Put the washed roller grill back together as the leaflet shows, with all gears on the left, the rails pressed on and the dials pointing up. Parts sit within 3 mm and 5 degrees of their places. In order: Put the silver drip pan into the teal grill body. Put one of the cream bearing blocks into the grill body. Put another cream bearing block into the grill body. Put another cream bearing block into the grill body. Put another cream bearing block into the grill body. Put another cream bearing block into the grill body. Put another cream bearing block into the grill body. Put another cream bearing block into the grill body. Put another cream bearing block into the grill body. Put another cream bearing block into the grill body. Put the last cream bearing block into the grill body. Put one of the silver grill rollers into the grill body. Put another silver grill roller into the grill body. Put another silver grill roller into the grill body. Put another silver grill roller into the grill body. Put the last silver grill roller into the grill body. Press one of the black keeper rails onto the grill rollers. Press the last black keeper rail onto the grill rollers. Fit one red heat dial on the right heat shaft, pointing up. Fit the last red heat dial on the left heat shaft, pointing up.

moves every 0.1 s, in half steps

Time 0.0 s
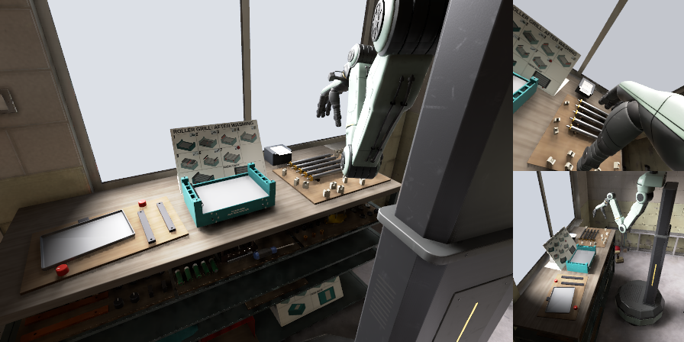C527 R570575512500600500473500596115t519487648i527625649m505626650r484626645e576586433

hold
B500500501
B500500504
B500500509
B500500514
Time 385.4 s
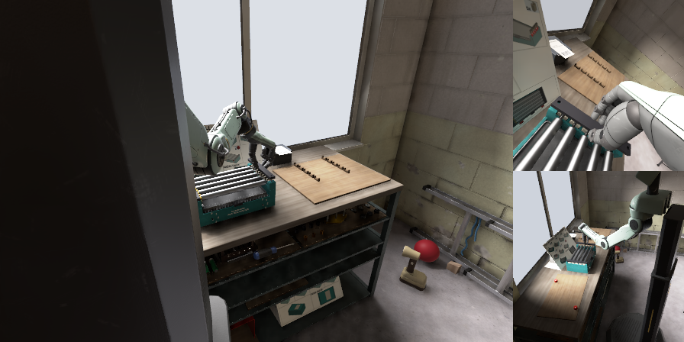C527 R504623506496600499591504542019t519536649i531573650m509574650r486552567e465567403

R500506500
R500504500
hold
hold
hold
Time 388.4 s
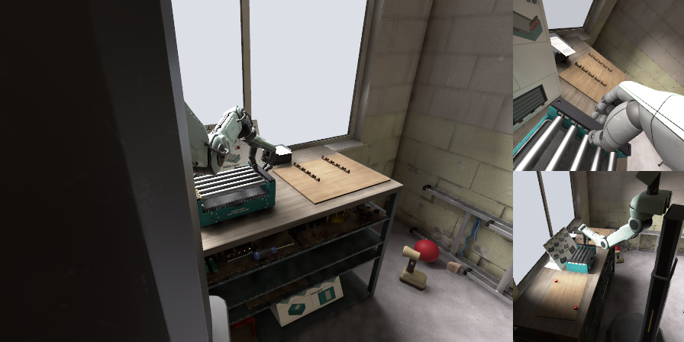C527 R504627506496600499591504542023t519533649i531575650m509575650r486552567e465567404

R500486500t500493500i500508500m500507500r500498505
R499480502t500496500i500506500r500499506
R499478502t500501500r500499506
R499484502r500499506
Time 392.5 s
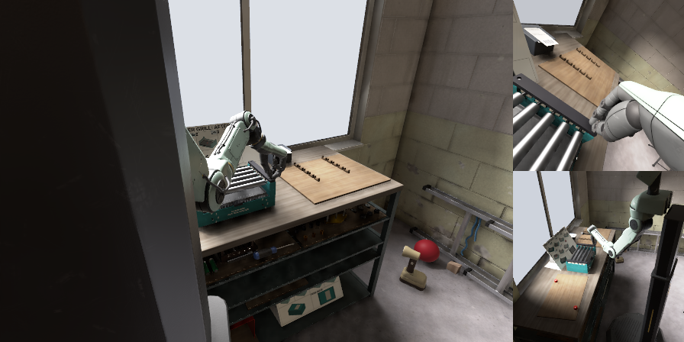C527 R514624486500600501591500542000t519552647i530560649m507560648r486552567e466581386

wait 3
R498524499
R498520499
R498512499
R498502499
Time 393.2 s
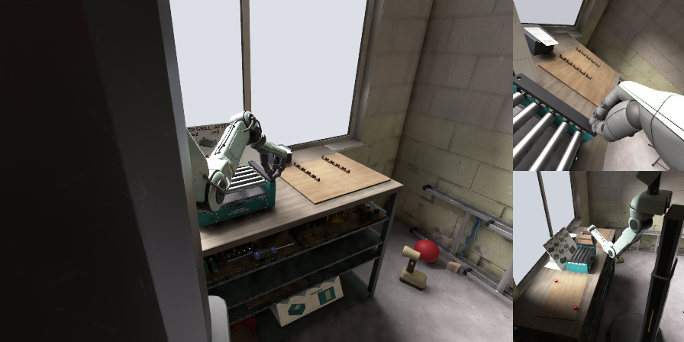C527 R514624486500600500591500542000t519552647i530560649m507560648r486552567e466581386

R498494504498498499500
R493486514500496500500
R479488541501488498500
R464496567503482495500
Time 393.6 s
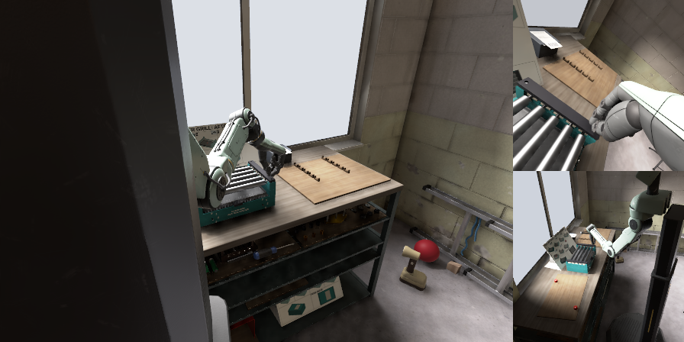C527 R512622490500600500589500546000t519552647i530560649m507560648r486552567e466580388

R461500579504480495500
R462498580504478495500
R465498579504478495500
R463498578506478496500
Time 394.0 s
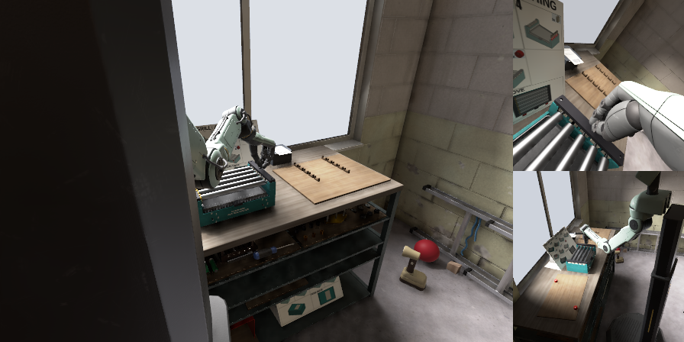C527 R503622508504600502580496560000t519552647i530560649m507560648r486552567e464572399

R462498577506478496500
R460500576507478494500
R467502560506484496500
R479506539504490497500
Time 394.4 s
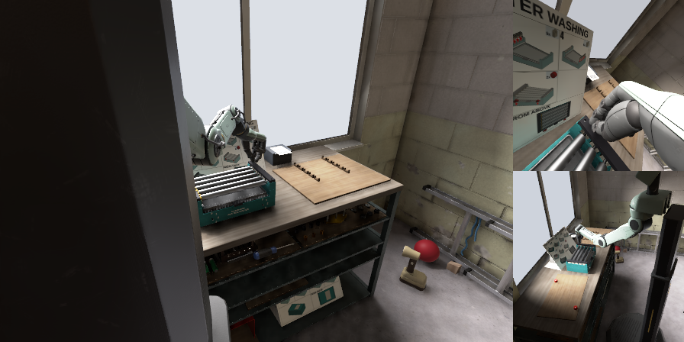C527 R495623524507600506570491571000t519552647i530560649m507560648r486552567e462561409

R491506520503494499500
hold
hold
hold
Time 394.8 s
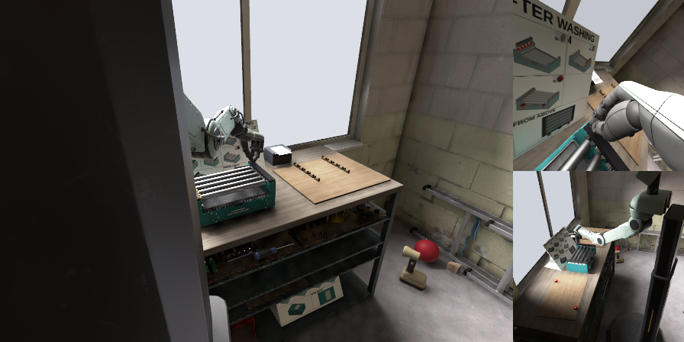C527 R494623526507600507568490573000t519552647i530560649m507560648r486552567e462559411

hold
R500506500
R500510500
R500508500
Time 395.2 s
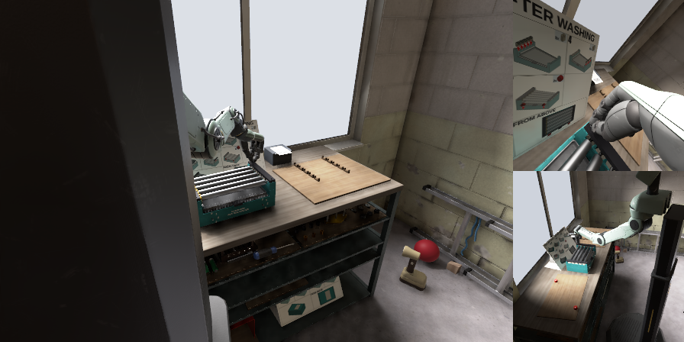C527 R494624526507600507568490573000t519552647i530560649m507560648r486552567e462559411

R500512500
R500514500
R500516500
R500518500
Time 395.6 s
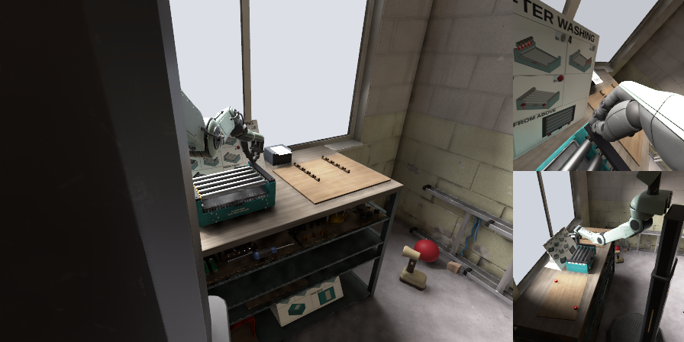C527 R494624526507599507568490573000t519553647i530560649m507560649r486552567e462558411

R501522498
R501524498
R500526500
R500528500
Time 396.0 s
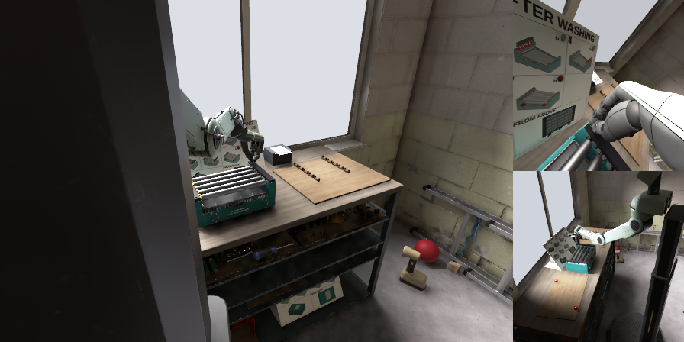C527 R494624526507599508568490573000t519553647i530560649m507560649r486552567e462558411

hold
hold
R500522500t503517493i498492496m500493496r500500501
R500518500t502502498i500504499m501505499r500498505
R500508500t501483502i502515501m500514501r500497508
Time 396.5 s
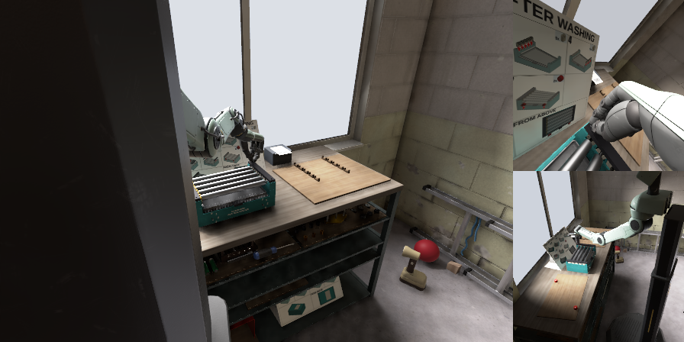C527 R494624526507600507568490573000t519553647i530562649m508562648r486551569e462558411

R501498498t501476502i501517501m500519501r500499507
R503490493500504500500t500474503i500516501m500516502r500500507
R509488482499510502500t500483501r500499505
R515488467498518504500t500496500
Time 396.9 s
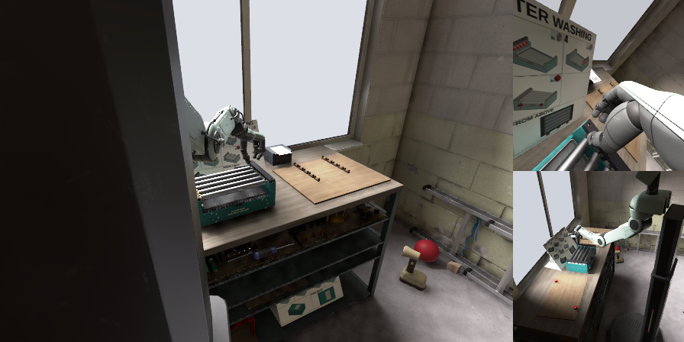C527 R495623525506600507571491570035t519527649i531582650m508582650r486549579e462561409

R520496457496524505500t500502500
R525502452495526506500
R524502454495526506500
R522502453493526506500
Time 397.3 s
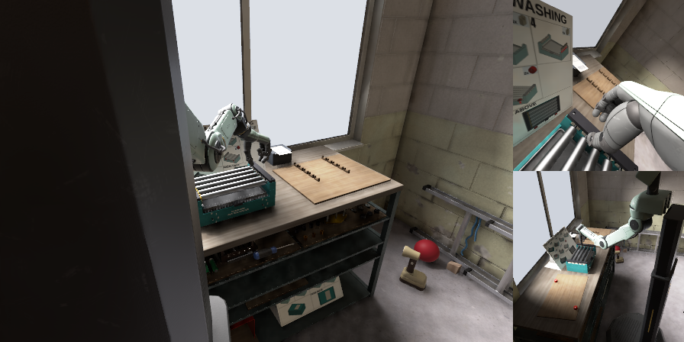C527 R500622514503600503583496556034t520529649i531583650m508582650r486548580e463566405

R521500455493526506500
R518504466496520505500
R512510479496512503500
R504512491
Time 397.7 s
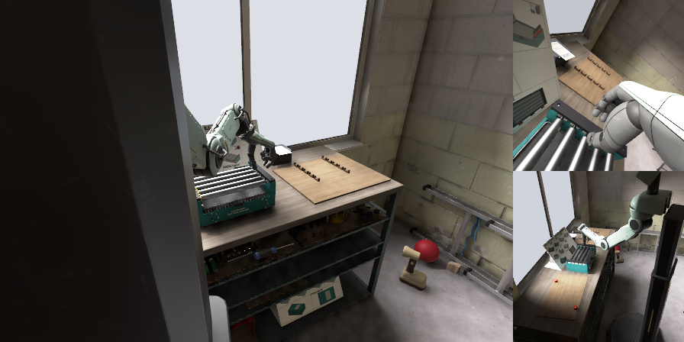C527 R504623506499600500590501543034t520529649i531583650m508582650r486548580e464568403

R499510497
R498506499
hold
hold
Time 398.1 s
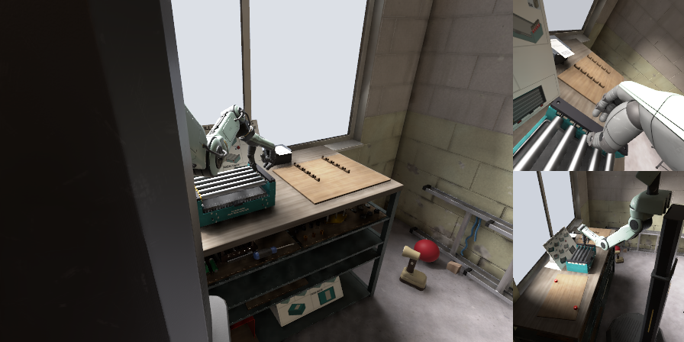C527 R504625506499600499591501542034t520529649i531583650m508582650r486548580e464568403

R500504500
R500510500
R500512500
R500508500
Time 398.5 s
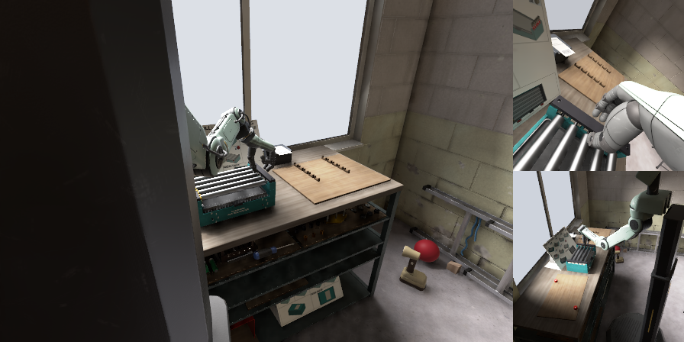C527 R504627506499600499591501542034t520529649i531583650m508582650r486548580e464568403

R500504500
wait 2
Rt500505500i500495500m500496500
Rt500506500i500494500m500495500
Rt500506500i500494500m500494500
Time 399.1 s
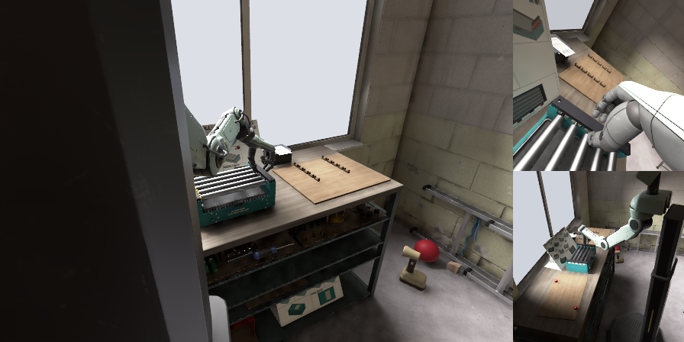C527 R504627506499600499591501542028t520532649i531579650m508579650r486548580e464567403

Rt500506500i500494500m500494500
Rt500506500i500494500m500494500
Rt500503499i500499499m500499499
Rt500507497i499496498m500497498r500500499
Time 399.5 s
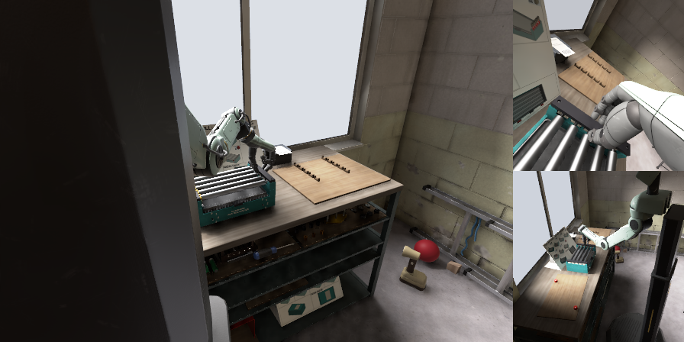C527 R504626506499600499591501542021t520535650i531575651m508575651r486548580e464567403

Rt501513496i499494498m500495497r500500497
Rt501517495i499491497m500492497r500500496
Rr500500496
Rr500500497
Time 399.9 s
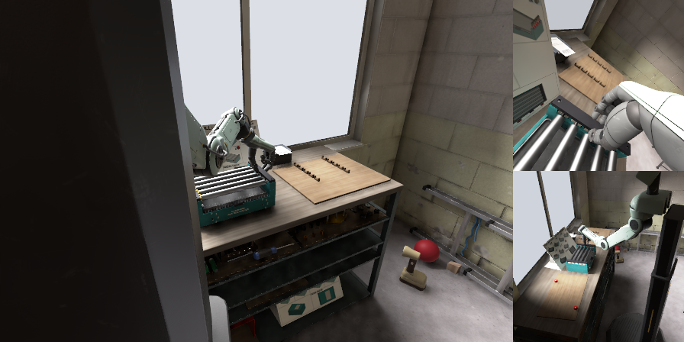C527 R504627506499600499591501542019t520536648i531574650m509575650r486548576e464568403

Rr500500497
R498500499r500501497
R498498499
R500496500r500501497
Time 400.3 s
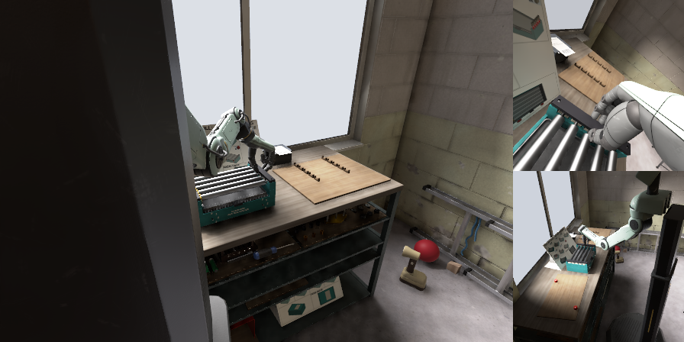C527 R504627506499600499591501542019t520537648i531574650m509575650r486549572e464568403

R500494500
R498492499r500501497
hold
hold
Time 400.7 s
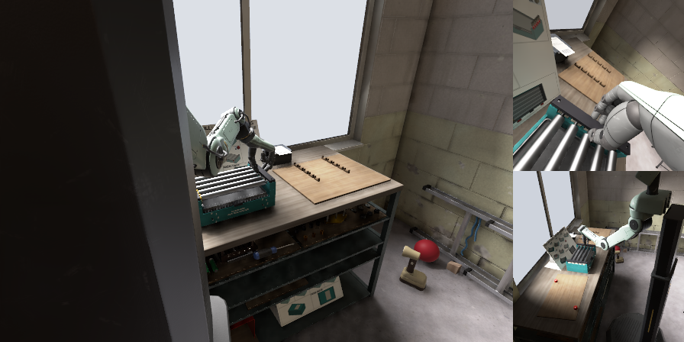C527 R504627506499600499591501542019t520537648i531575650m509575650r486550568e464568403

Rm499492497r500502499
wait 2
R500492500t501507498i499495499m500496498
Rt501500500i500500501m501500500r500499500
Rt500499500i500501500m500501500
hold
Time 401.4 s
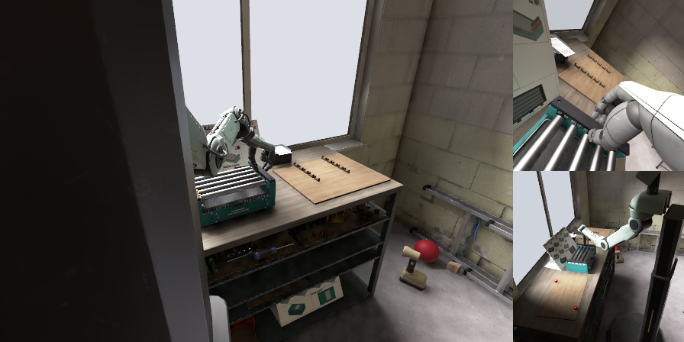C527 R504626506499600499591501542021t520536648i531576651m509576650r486551567e464568403

Rt500499500i500501499m500501500
Rt500498500i500502500m500502500
Rt500495500i500505500m500506500r500498506
Rt500495500i500506500m499506500r500497508
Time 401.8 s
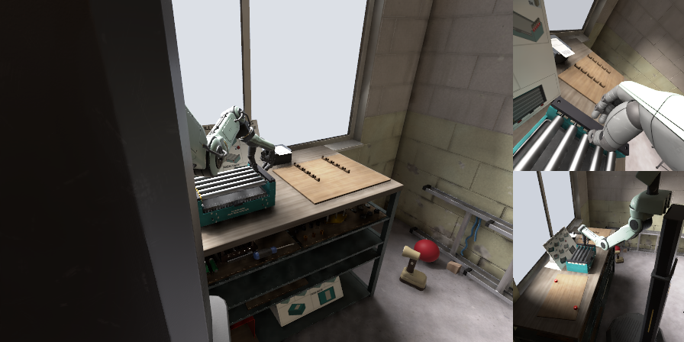C527 R504626506499600499591501542026t520533648i531578650m509579650r486550569e464568403

Rr500498508
Rr500500506
hold
Rr500500502
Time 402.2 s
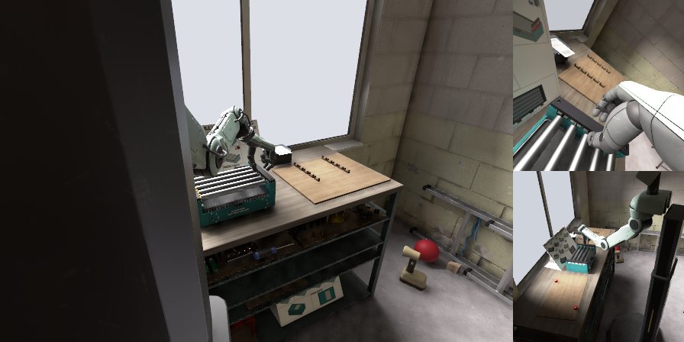C527 R504626506499600499591501542033t520530648i531583650m508583650r486549578e464568403

Rr500500501
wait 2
R500494500t500496500i500504500m500503499
R500486500t500494500i500505500m500505499
R498478499m500504500
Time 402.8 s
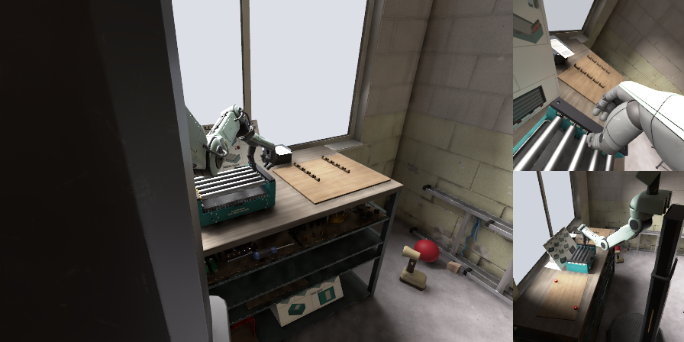C527 R504624506499600499591501542040t520527648i531586650m508586649r486549579e464568403

R495472497t500498500
R472470493499492497500
R447474490498482495500
R426482487499476493500
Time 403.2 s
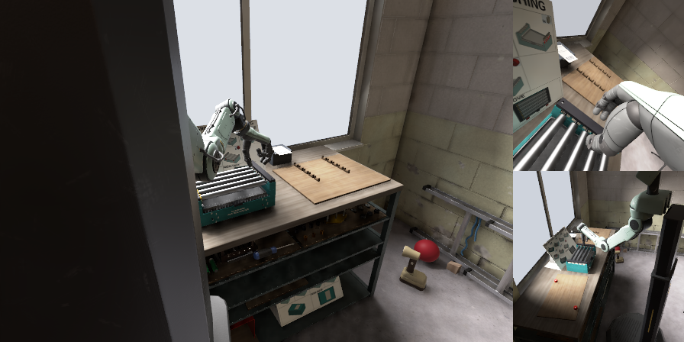C527 R498618505502600499588499548044t520525648i531588650m508588650r486549579e461571400

R413488488499474493500
R415494489497472492500
R420498491496470494500
R423500490496470494500
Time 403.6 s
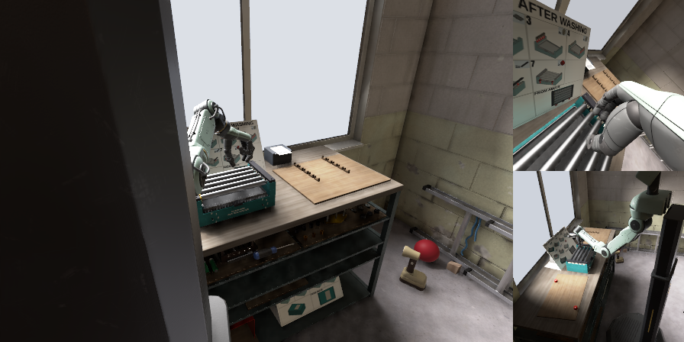C527 R479616502508600499575495566044t520525648i531588650m508588650r486549579e453577393

R423500490497470492500
R424500488497470492500
R424500488497468492500
R425502487497468492500
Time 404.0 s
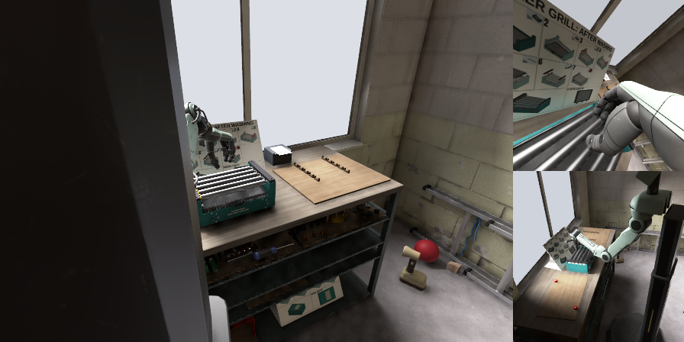C527 R462616500515599500556492582044t520525648i531588650m508588650r486549579e447581387

R425504487496470494500
R422504487496470494500
R419502488499468493500
R421502489499468493500
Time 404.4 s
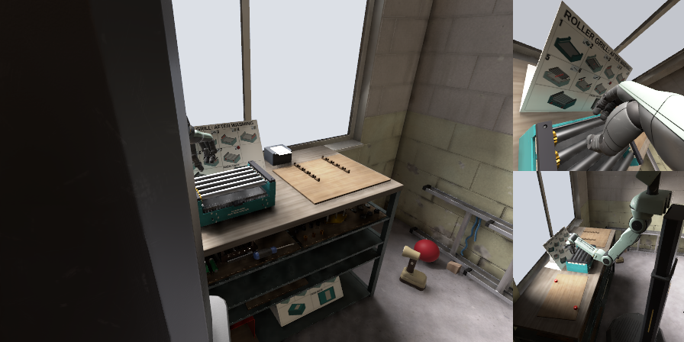C527 R444616497521598503534490594044t520525648i531588650m508588650r486549579e442584382

R423502490497470492500
R424500488497470492500
R424502488496470494500
R422500487496470494500
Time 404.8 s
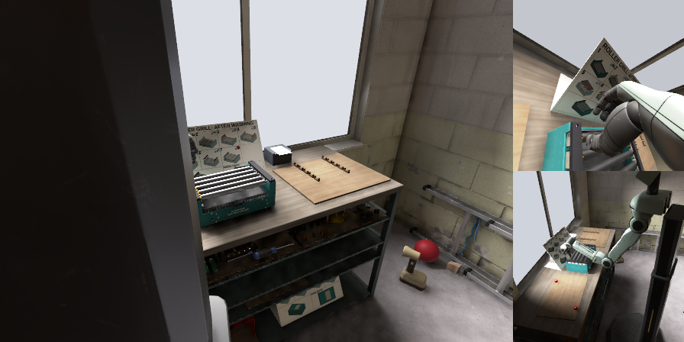C527 R427617494527596506510491599044t520525648i531588650m508588650r486549579e437585379

R419498488499468493500
R422500487499468493500
R423502486497470492500
R425500487496470494500
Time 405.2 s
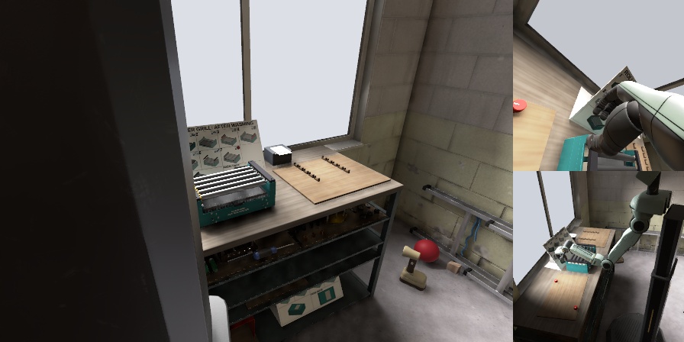C527 R409617491531594512486493599044t520525648i531588650m508588650r486549579e432585377

R426498487496468494500
R425498485497468492500
R426500483499470493500
R428500484498470495500
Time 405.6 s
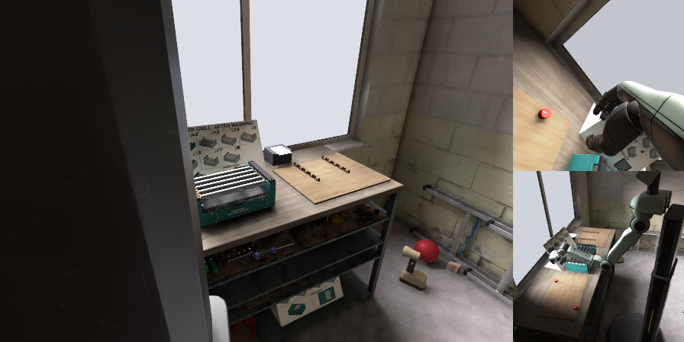C527 R392616488534593518462496592044t520525648i531588650m508588650r486549579e428585377

R432498485496470494500
R443496491498476495500
R458498496499482497500
R478500496498490499500
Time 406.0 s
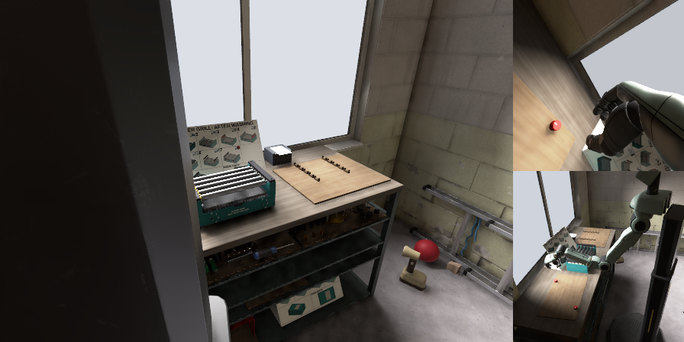C527 R379616486534591523445500583044t520525648i531588650m508588650r486549579e423583378

R496500500
R502500501
hold
hold
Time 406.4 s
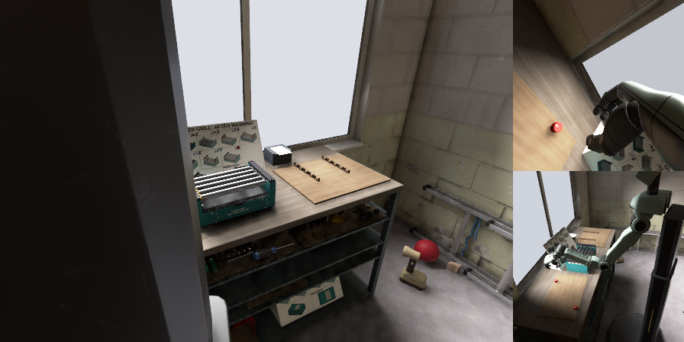C527 R378616486534591523444500583044t520525648i531588650m508588650r486549579e423583378

R500508500e501508498
R500520500e501522498
R500534500e501536498
R500546500e501542498
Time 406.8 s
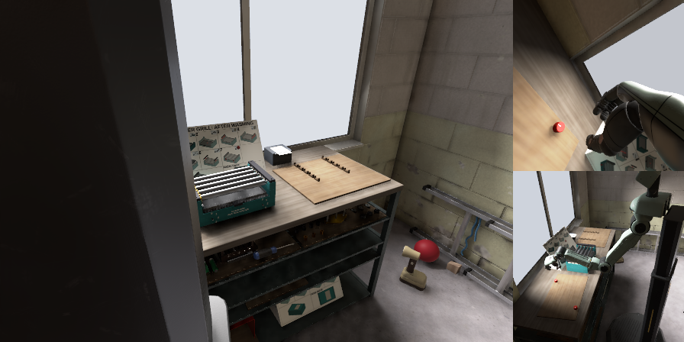C527 R378620486534591523444500583044t520525648i531588650m508588650r486549579e423587378

R500554500e502544496
R500548500e501542498
R500538500e501540498
R500536500e500540500
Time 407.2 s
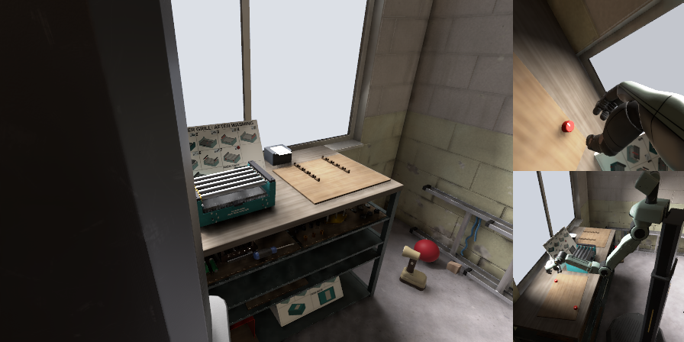C527 R378631486534591523444500583044t520525648i531588650m508588650r486549579e423597377

R502540501e501542498
R502542501e501542498
R500540500e501542498
R500540500e501542498
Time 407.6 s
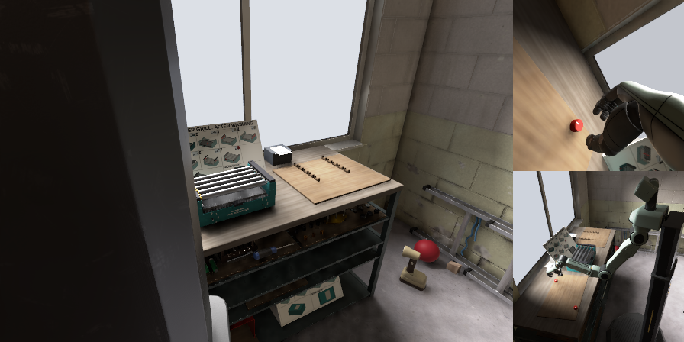C527 R378641486534591523444500583044t520525648i531588650m508588650r486549579e424606377

R500536500e500540500
R500526500e499538502
R500512500
hold
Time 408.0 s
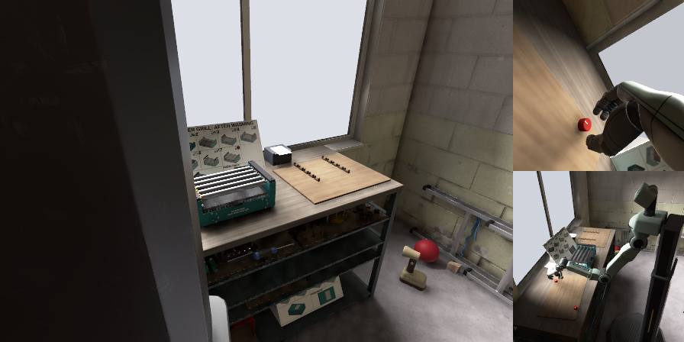C527 R379646486534591523444500583044t520525648i531588650m508588650r486549579e423613378

hold
hold
hold
R498508499
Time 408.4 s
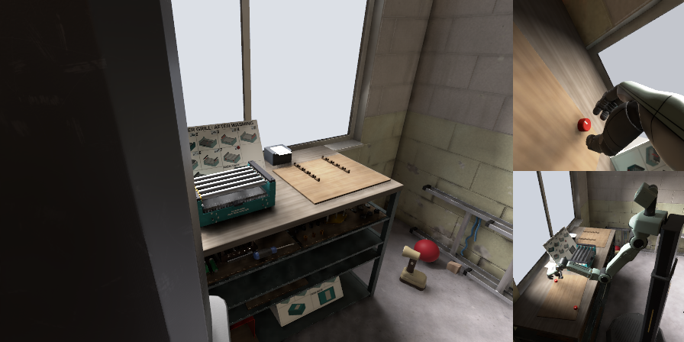C527 R378646486534591523444500583044t520525648i531588650m508588650r486549579e423613378

R497514501
R497518501
R499520502
R500522500
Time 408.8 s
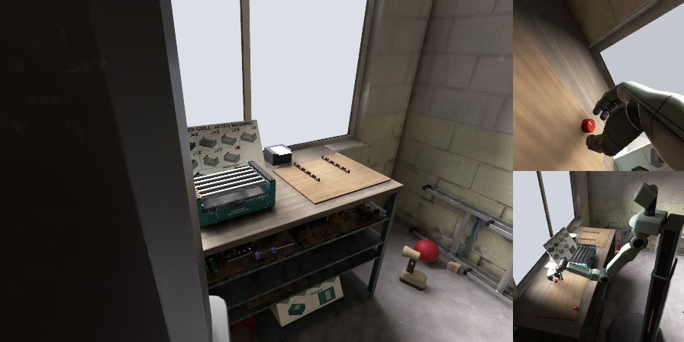C527 R378650486534591523444500583044t520525648i531588650m508588650r486549579e423613377

R502520501
R502516501
R502512501
R501510498
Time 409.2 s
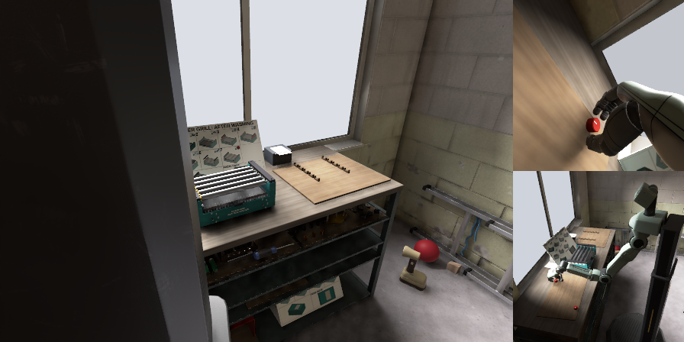C527 R378654486534591523444500583044t520525648i531588650m508588650r486549579e424614377

R501508498
R500504500
hold
hold
R499500502t500504500i500497500m500497500
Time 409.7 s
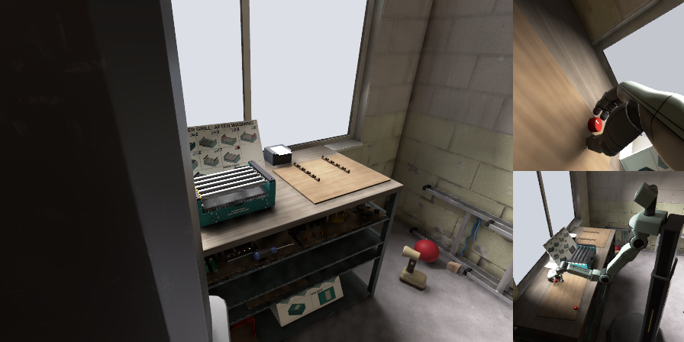C527 R378655486534591523444500583044t520524648i531587650m508587650r486549579e424614377

Rt500505500i500495500m500495500
Rt500505500m500495500
Rt500504500i499500500m500495500
R500500500t500504500m500495500
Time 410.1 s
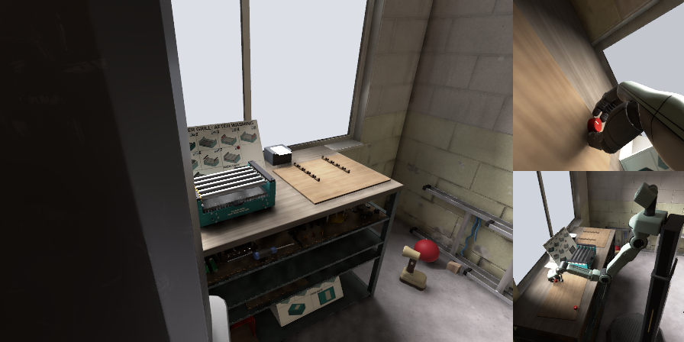C527 R378655486534591523444500583033t519530649i531585650m508581650r486549579e424614377

Rm500495500
Rt500504500m500495500
Rt500504500m500495500
Rt500504500m500495500
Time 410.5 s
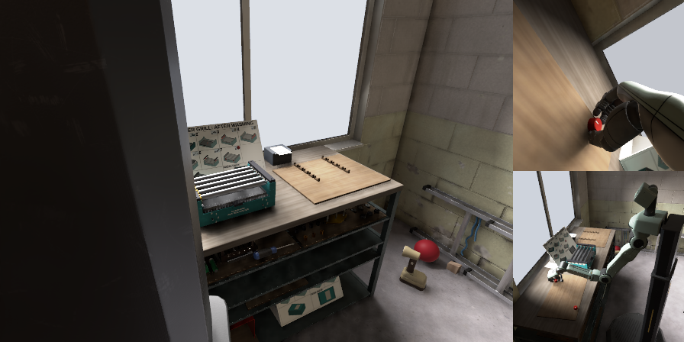C527 R378654486534591523444500583028t519533649i530585650m508575650r486549579e424614377

Ri500498500m500498499
R500500500t501509497i500495499m500496497r500500498
Rt502516495i500492498m500493496r500500496
Rt501516495m500492496
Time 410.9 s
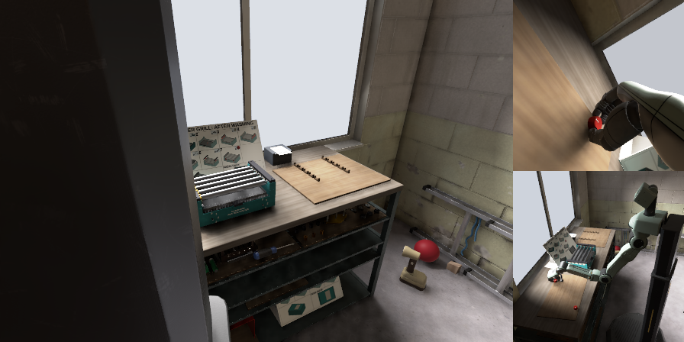C527 R378654486534591523444500583021t521538648i530580649m508576650r486549576e424614377

Ri500495499m500490496r500500497
Rr500500497
Rr500500497
Rt499513496r500501497
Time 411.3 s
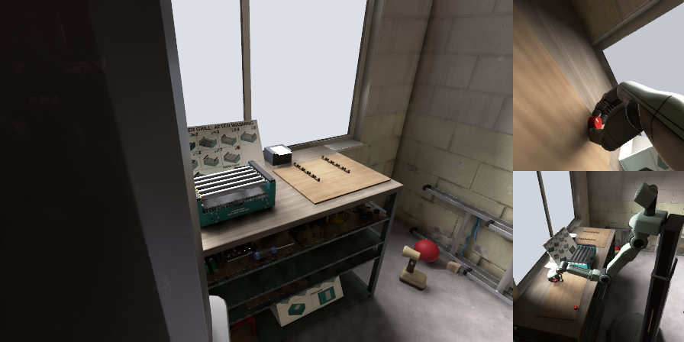C527 R378654486534591523444500583021t521538648i531580649m509576649r486549573e424614377

Rr500501497
hold
Rm499490496r500501497
hold
R500498500
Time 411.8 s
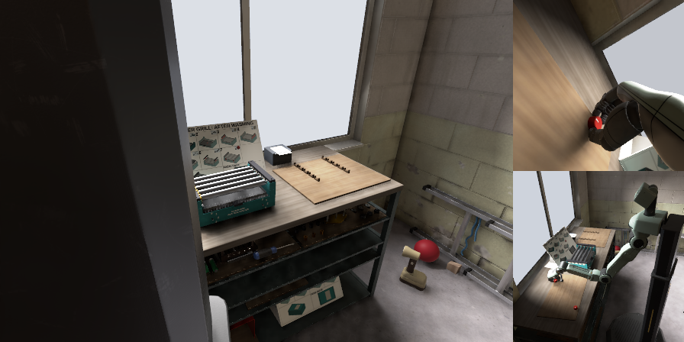C527 R378654486534591523444500583021t521538648i531580649m508576649r486550568e424614377

R500494500t498513496r500501499
R500490500
R500486500t498507498i499499500m500492497r500501499
R501486498
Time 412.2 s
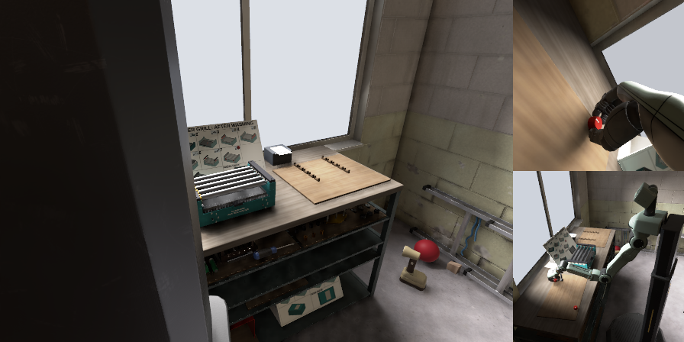C527 R378652486534591523444500583021t520537648i531580649m508576649r486552567e424613377

R501488498i500499500
R500492500
R500494500
Rt498510498i500498500
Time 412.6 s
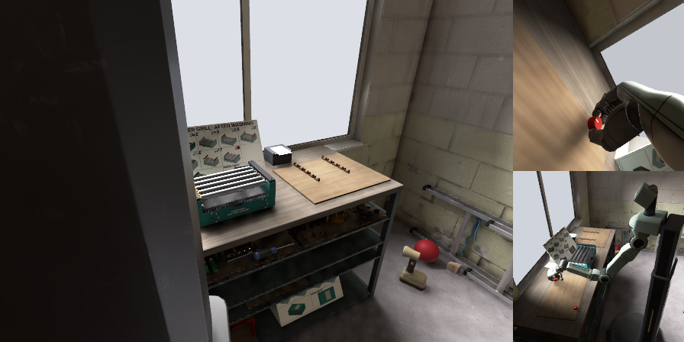C527 R378650486534591523444500583022t520537648i531580649m508576649r486552567e424613377

Rm499491497
Rt499511497i499497499
Rt499512497m500490497
hold
